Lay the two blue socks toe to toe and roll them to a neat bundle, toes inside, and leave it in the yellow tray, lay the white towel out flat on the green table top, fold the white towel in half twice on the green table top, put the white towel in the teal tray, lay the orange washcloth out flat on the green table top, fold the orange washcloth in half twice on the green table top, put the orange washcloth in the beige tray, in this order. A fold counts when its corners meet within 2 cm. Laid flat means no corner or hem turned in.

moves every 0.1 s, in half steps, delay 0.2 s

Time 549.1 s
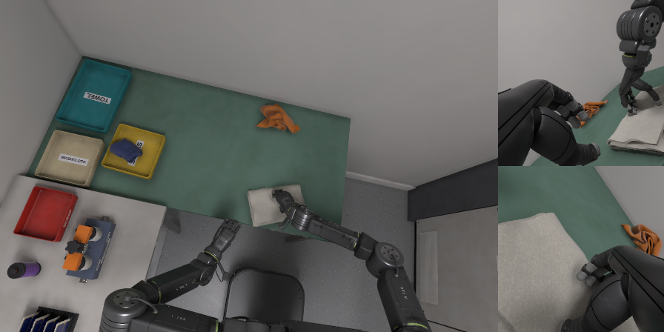C571 R562792302500600501457499590052t512507604i518572605m503573605r489573603l477571592e636727244 L515762272538578549459562433028t513481604i517440605m503441605r490440602l477439591e446685215

R502500493500474500500l500501500
R502500493498474501500l500501500e508480509
R502500493500472503500
R502498493501472502500
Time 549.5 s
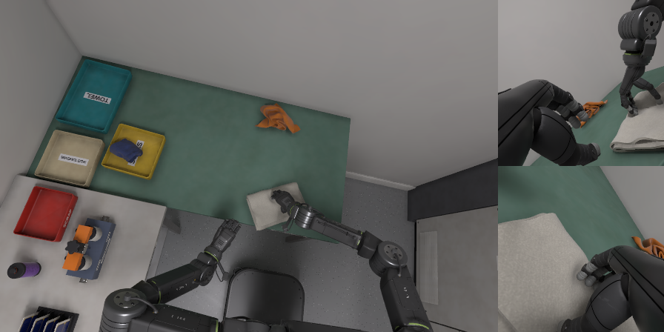C571 R563792301500600501443499582052t512507604i518572605m503573605r489573603l477572592e638725245 L515762272538578549459562433028t513481604i517440605m503441605r490440602l477439591e446685215

R501498492500472500500
R501498492500474500500
R502498490500474500500
R502498490500474500500
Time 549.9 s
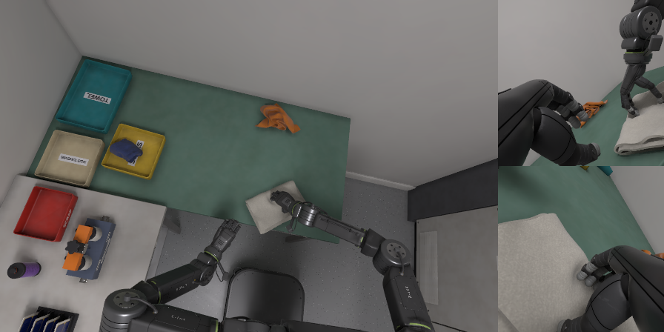C571 R562792300499600501432498573052t512507604i518572605m503573605r489573603l477573592e640722247 L516762272538578549459562433028t513481604i517440605m503441605r490440602l477439591e446685214

R504500489500474500500
R502500487500474500500
R502500487498474501500
R501500489500474500500
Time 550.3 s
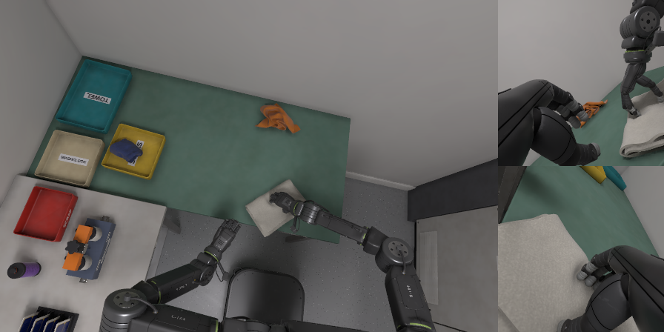C571 R563792299499600501422499562052t512507604i518572605m503573605r489573603l477573592e640719248 L515762272538578549459562433028t513481604i517440605m503441605r490440602l477439591e446685214

R501500489500472500500
R500500487500472500500
R500500487500474500500e495492504
R501498486500474500500
